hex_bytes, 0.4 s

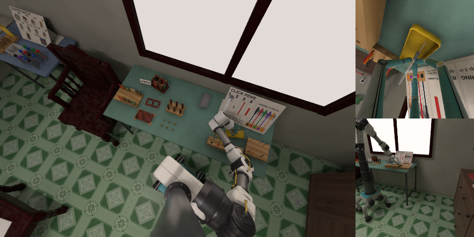R 485 1230 366, 62 77 -10, 17 -1 99, 5, tips 0 -15 199, 4 3 199, -5 4 199. Base. Head 39 69. Camera 2038, 0 93 36, 100 0 0

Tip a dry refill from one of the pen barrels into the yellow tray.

7F98048B680A9FA807FFF800800800800800800800800800800800800800800
